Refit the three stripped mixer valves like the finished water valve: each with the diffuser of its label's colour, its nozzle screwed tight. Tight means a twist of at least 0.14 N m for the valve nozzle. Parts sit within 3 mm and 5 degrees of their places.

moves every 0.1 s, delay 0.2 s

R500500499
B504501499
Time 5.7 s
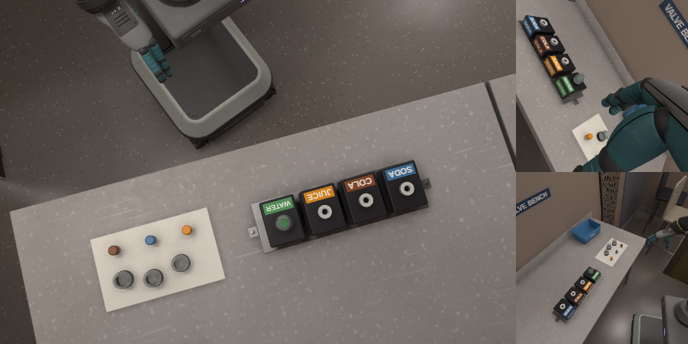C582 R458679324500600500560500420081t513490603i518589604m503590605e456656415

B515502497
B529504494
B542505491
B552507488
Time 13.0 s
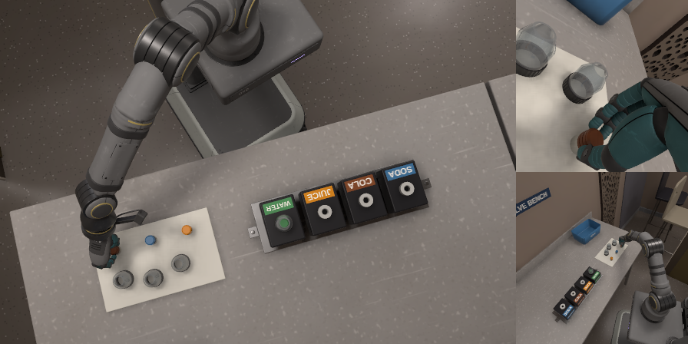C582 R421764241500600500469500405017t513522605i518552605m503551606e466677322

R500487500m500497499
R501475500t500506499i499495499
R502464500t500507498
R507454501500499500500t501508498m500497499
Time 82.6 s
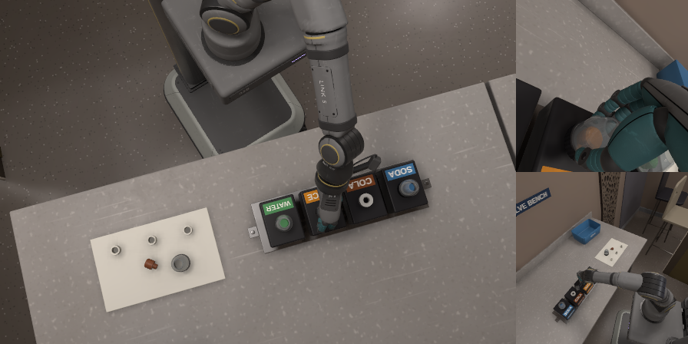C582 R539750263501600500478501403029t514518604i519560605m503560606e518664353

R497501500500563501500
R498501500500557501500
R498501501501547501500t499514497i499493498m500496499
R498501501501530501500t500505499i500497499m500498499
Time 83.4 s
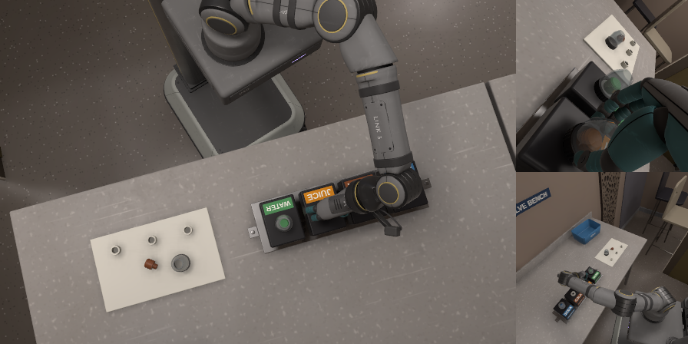C582 R539750262500600500402500480032t514515604i519559605m503560605e539687343

R499499500500446501500t499496500i500506500m500507500
R500499500500439501500t498494500i500507500m500508500
R501500500500437500500i499505500
R501501501500437500500t499499500
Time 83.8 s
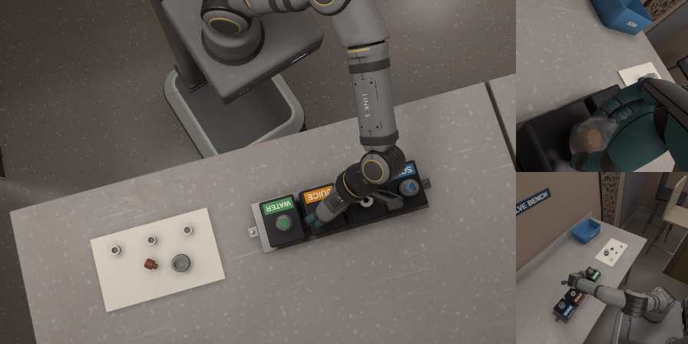C582 R539751262500600500428500431040t514512604i519564605m503565605e535678351

R500501501500439499500t499501500
R501499501500447499500
R500497499499456499500
R500497499499463500500i500501500e459493482
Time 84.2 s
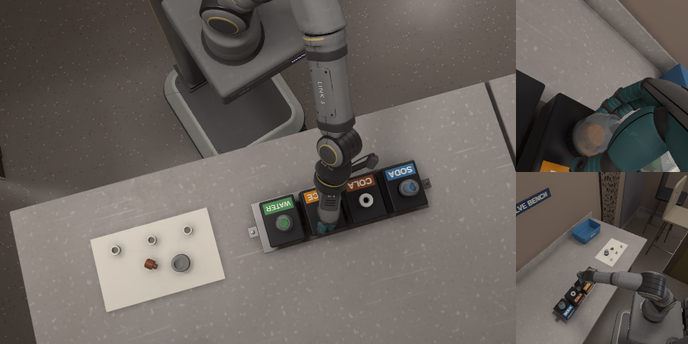C582 R539752263500600501500501400047t513509604i518568605m503569605e518664352

R499497499500465500500
R500498499500464499500e470500482
R500498499500463499500
R502498499500462498500
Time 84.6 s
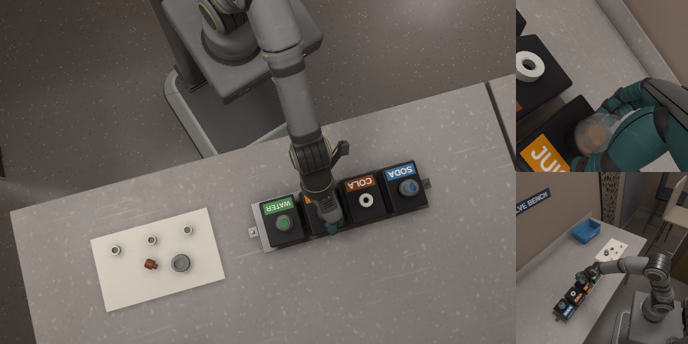C582 R539751263498600500547501412046t513510604i518569605m503569605e501660345

R501498499501456499500
R501498499501447499500
R500499499501439499500
R500499499501437498500t500501500i500499500m500499500
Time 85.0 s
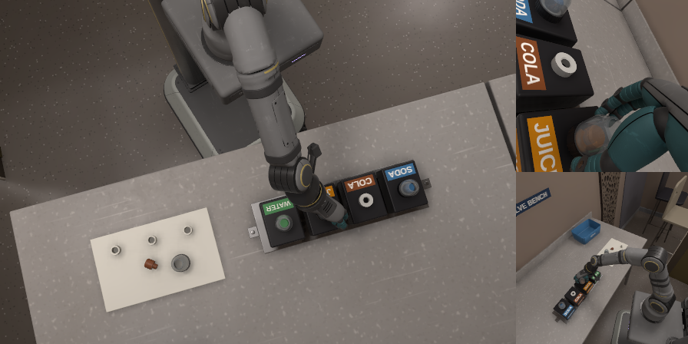C582 R539751263499600500585501448047t513510604i518569605m503569605e493661338

R499499500501441498500t500505500i500495500m500495500
R498499500501448499500
R498500500501463500500t500505500i500495500m500495500
R499500500501481500500t500504500i500495500m500495500
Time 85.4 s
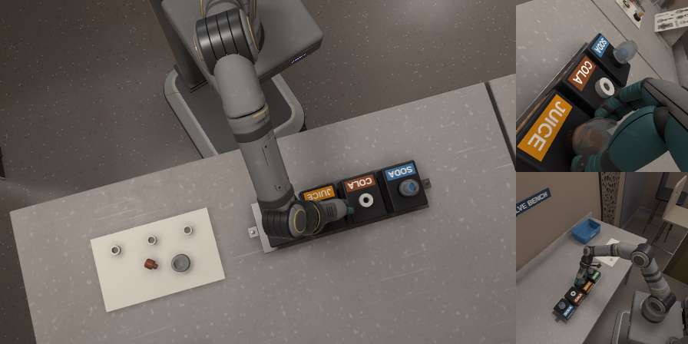C582 R539751263500600499597500524042t513512604i518566605m503567606e490671323

Rt500504500m500495500
Rt500504500i500496500m500495500
Rt500501500i500500501m500499500
Rt500507499i500497500m500498499
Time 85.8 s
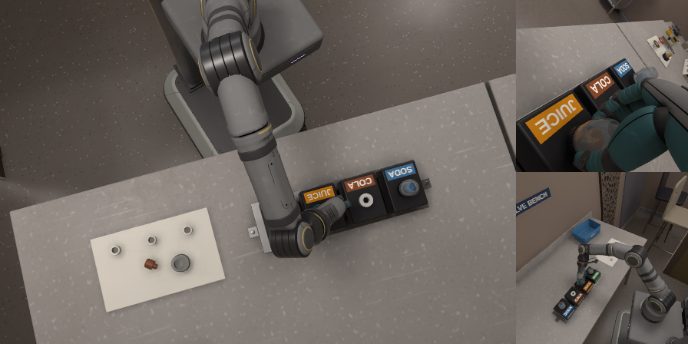C582 R539751263500600500588500547033t513516605i518561605m503561606e491677317

Rt501513497i500493498m500496498
Rt501517496i499490497m501494498
Rt501515496
R500500499500511500500t501513497i499492498m501493498
R501500499500525500500t501511498i500493499m500494499
R501499499499542500500t501512498
R501499499500554500500
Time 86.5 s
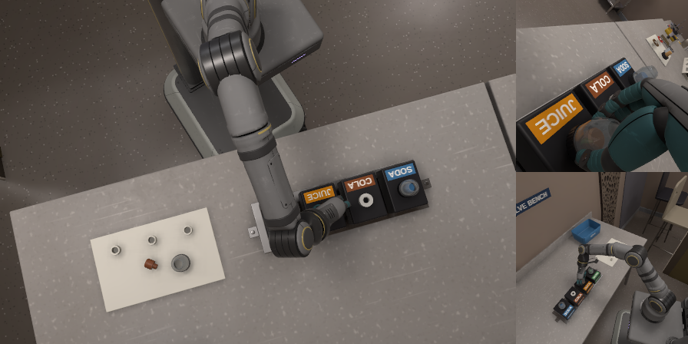C582 R539751263500600500590500543030t513517604i518560605m504561605e491677317

R500500499500561500500
R500500499500562500500t500514497i499492498
R499500499499557500500t500516496i499491498m500494498
R498500499500550501500t500517496i499490498
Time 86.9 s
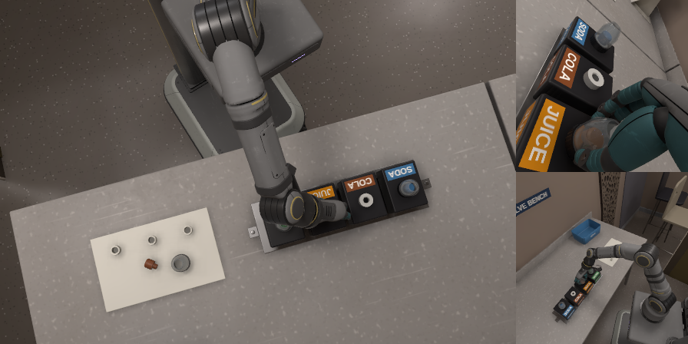C582 R539751263500600500598500481030t514517604i518560605m503560606e490666329

R498501499500544501500m501493498
R499501498500540500500i499489497
R499501498499537500500t500515497i499488497m501492498
R498501499500535501500e534502519
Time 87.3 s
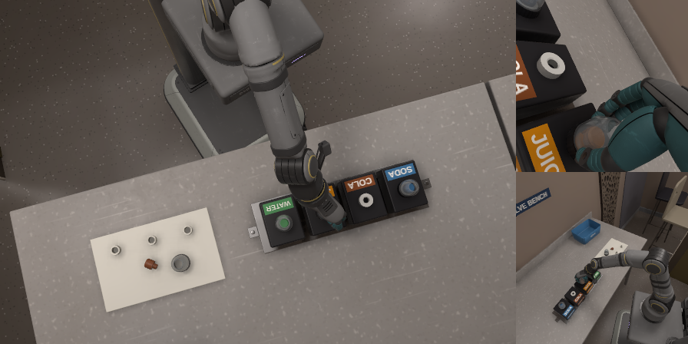C582 R539751263500600501563501423030t513519604i518561606m503561606e496660341

R498500499500535501500
R498501498500541501500e543511518
R497500498500547502500
R497500498500554502500
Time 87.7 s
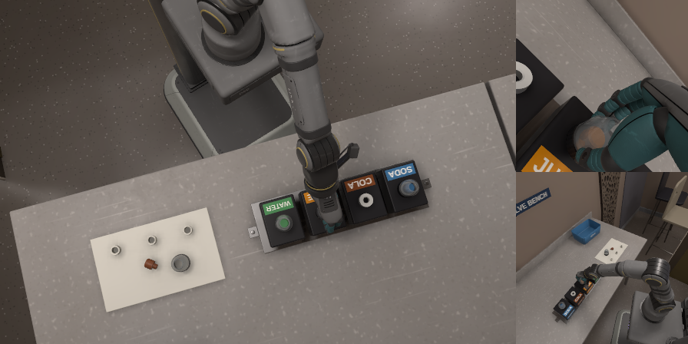C582 R540751263501600501521500402030t513518604i519560605m504561606e507660349

R497500499500559502500
R497500499499562502500
R497500500500563502500
R497500501500558501500
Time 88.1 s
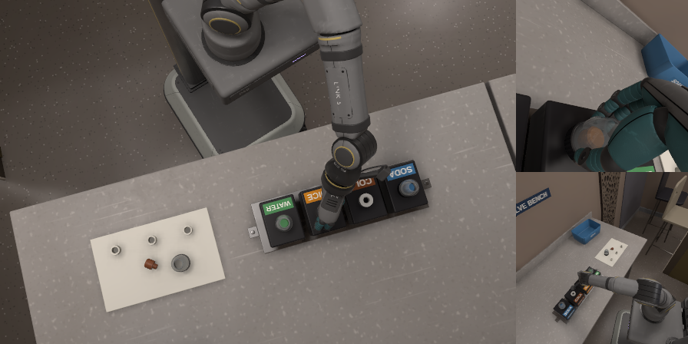C582 R539751262501600501456501410030t514517605i519560605m504560606e526669353

R497500501501551501500i499491498m500495498
R498500501501535501500t500508498i499496499m500497499
R498500501501519501500t500499500i500501500m500501500
R498500501501498500500
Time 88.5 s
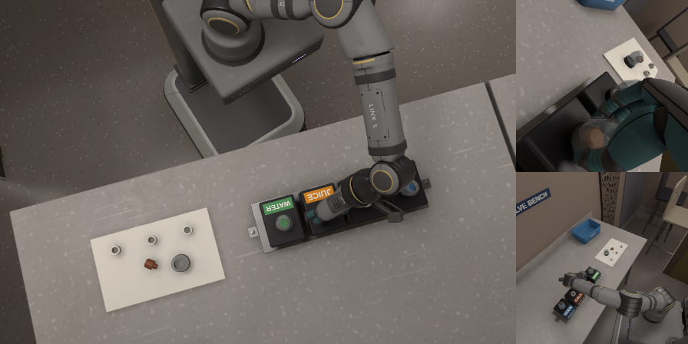C582 R539751262500600499406500465030t514517605i519559605m504560606e538683346

R499500501501480500500t500499500i500502500m500502500
R499500500500462500500t500499500i500502500m500503500
R500500500500449501500t499498500i500504500m500504500
R500499500500440501500t498494500i500507500m500507500
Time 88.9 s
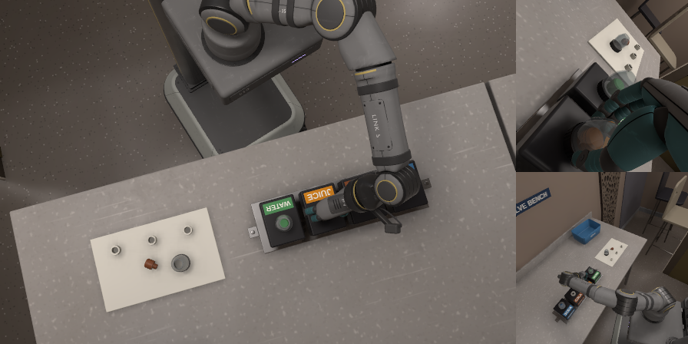C582 R539751262500600500404500471034t515514605i519561605m504561606e538684344

R500500500500437500500t498494499i499506500
R500501500500437500500t498497500
R501502501501438500500t499500500
R501500501500444500500
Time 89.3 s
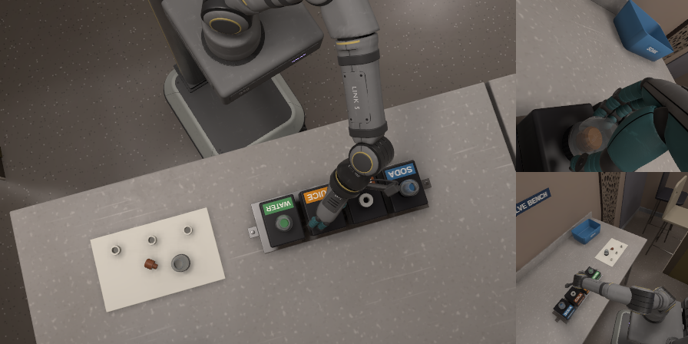C582 R539751262500600500447500415045t514510605i519567605m504567606e529671354

R501498500499453499500
R500497499499461499500e458490482
R500497499500465500500
R500498499500466500500e468499482
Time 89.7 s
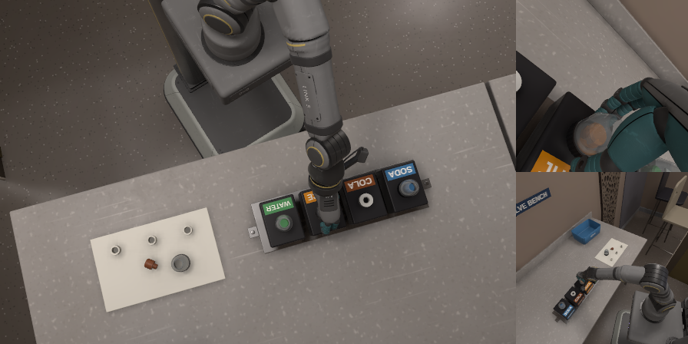C582 R539752263499600500517501401046t513509605i518568605m504569606e509661349

R500498499500464499500
R501498499500463499500
R501497499500458498500
R501497499500450498500
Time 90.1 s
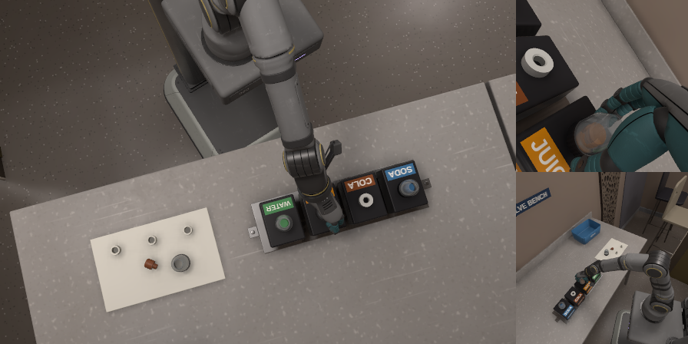C582 R539752263498600500558501418046t513510605i518568605m504569606e497660342

R501498499501442498500
R500499499501437499500
R499499499501438499500t500505500i500496500m500495500
R498500499500444499500i500495500
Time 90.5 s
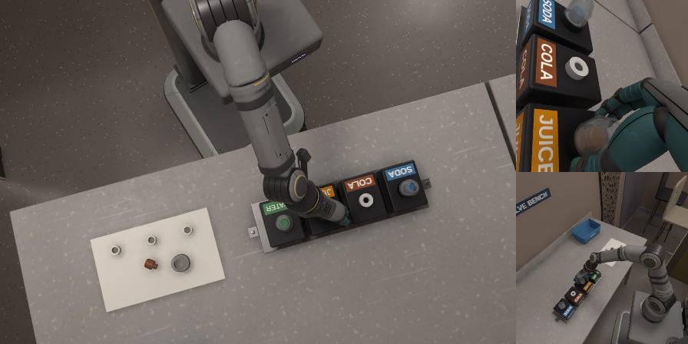C582 R539751263499600499595500467046t513510605i518568605m504569606e489665332

R498500499500457499500t500505500i500495500m500494500
R499500500501475500500t500505500i500495500m500494500
R500499500501490500500t500505500i500495500m500494500
Rt500505500i500495500m500494500
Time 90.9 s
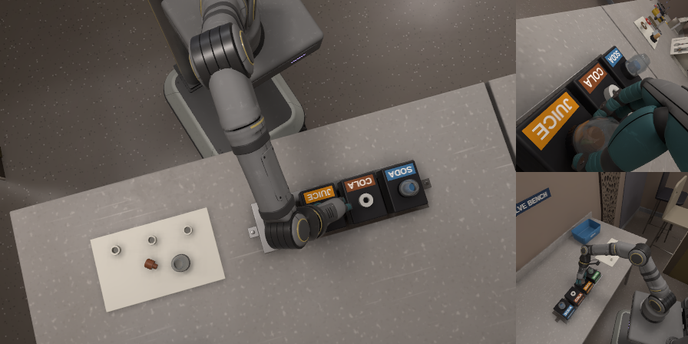C582 R539751263501600499592500538038t513514605i518564605m504564606e488676318

Rt500501499i500499500m500499499
R499500500500500500500t500507498i500497499m500497498
Rt500513497i500493498m500495498
R500500500500501500500t501518496i500490497m500493498
R500499500500511500500
R500499500500525500500i499490498e499482517
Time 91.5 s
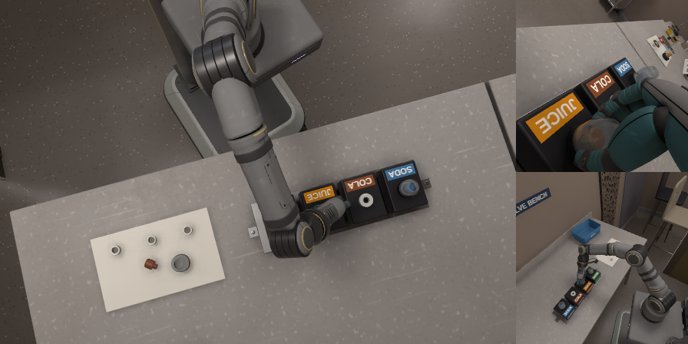C582 R539751263501600500588499547031t513517604i518560605m503560605e489678316

R500499499500541500500
R501499499500553500500
R500499499500560500500
R500500499500562500500
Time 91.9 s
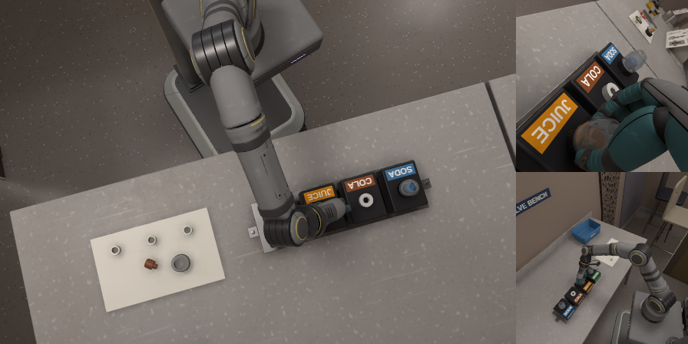C582 R539751263500600500598500520030t513517604i518559605m503560605e488672321

R499500499500557501500
R498500499500550501500
R498500499499545501500
R498500499499541500500
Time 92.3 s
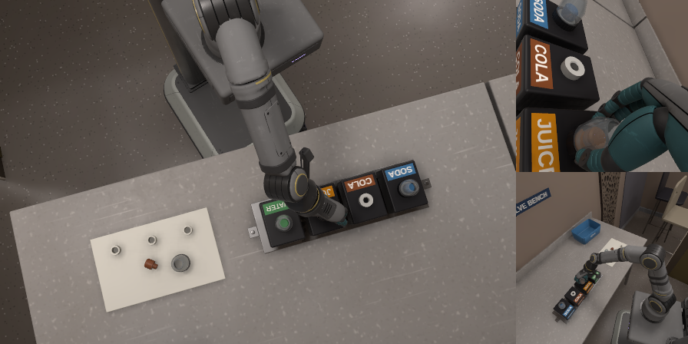C582 R540751263500600500584500445030t513518604i518560605m503560605e491662336

R499500499499537500500
R499501499500535500500e535502519
R498501499500536501500
R498501498500541502500e545511519
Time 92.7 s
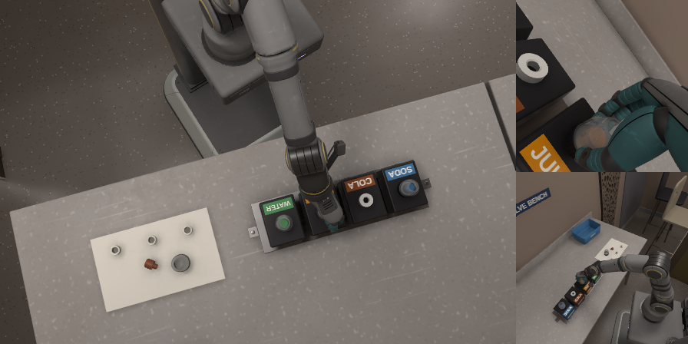C582 R540751263501600500542500409030t514519604i518560605m503561605e501660345

R498500498500545502500t499515497m501492498
R497499498500542502500
R497499499500536502500
R497500500500531503500
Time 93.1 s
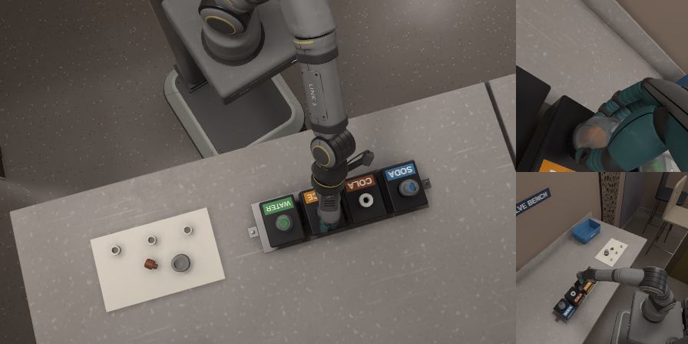C582 R540751263502600500492501400030t514518604i518560605m503561605e516663352

R497500500500530502500
R497500500500524502500t504516496
R496500501500517502500
R496500501501512502500
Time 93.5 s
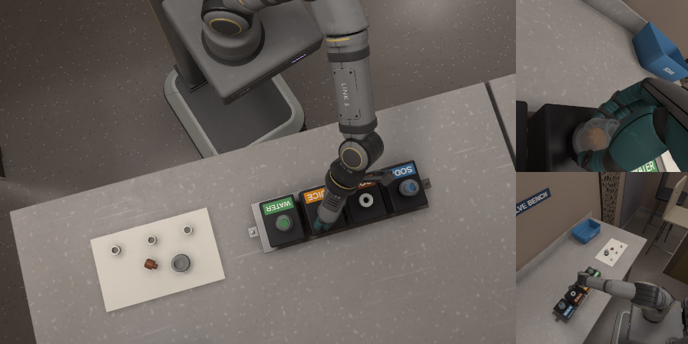C582 R540751262501600500451500413030t510518604i518559605m505561606e527670354

R496500501501511501500t507517496
R496500501501510501500
R496500501501510502500
R497500501501510502500
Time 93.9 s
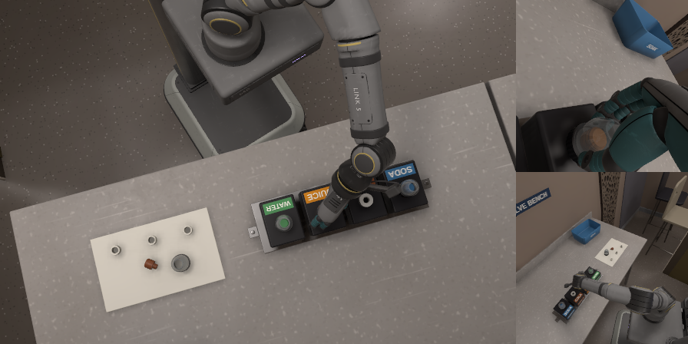C582 R540751262501600499435500424030t510517604i518559605m505561606e531673353

R499499500500498500500t508517496m499492498
hold
R498499501t511517496
hold
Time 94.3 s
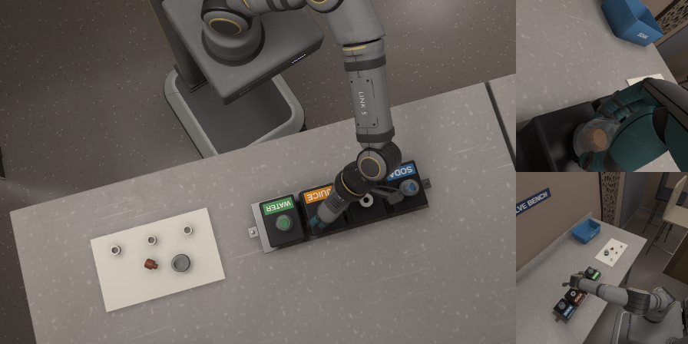C582 R540751262501600499429500429029t508517604i519558605m505561606e532675352

hold
Rt506511498i499495499m499495499
Rt501503500i500499500m500499500
Rt500499500i500501500m500501500
Rt500499500i500501500m500501500
Rt500498500i500502500m500502500
Rt500498500i500502500m500503500
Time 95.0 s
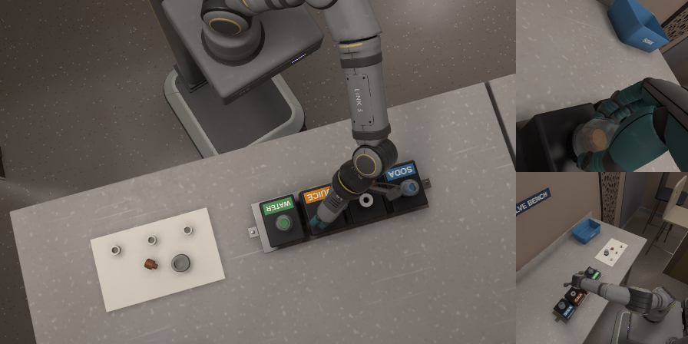C582 R540751262502600499432500426032t510516605i519559605m504562606e531674352

Rt501494500i499508500m500506500
Rt502491500i499511500m500509499
Rt502493500
Rt502496500
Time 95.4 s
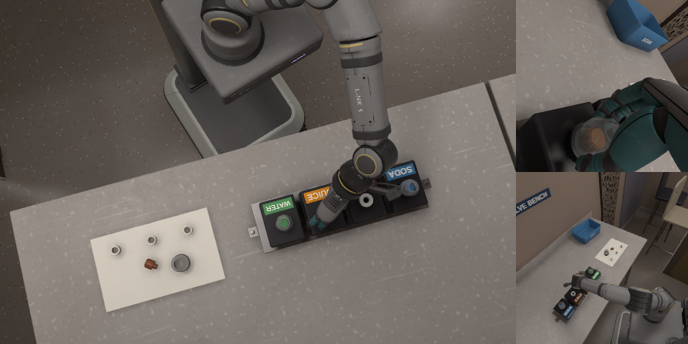C582 R539751262501600499432500427038t510513605i519563605m504565606e532674352

hold
Rm499500500
hold
hold
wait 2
